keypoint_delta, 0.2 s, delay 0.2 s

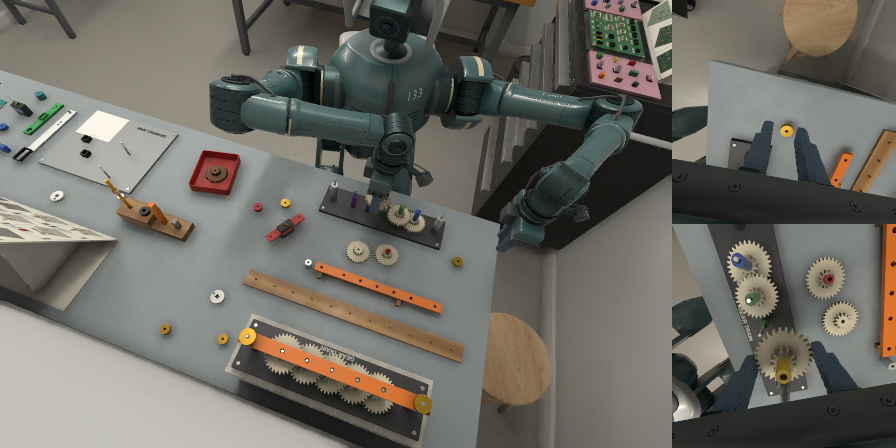R 138 665 464, 0 100 0, -33 0 -94, 62. L 412 652 346, 0 100 0, -33 0 -95, 26. Base. Camera 785, 5 86 50, 100 -5 0

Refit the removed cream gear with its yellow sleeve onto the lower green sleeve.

R530517515497500486506500514 L500500500
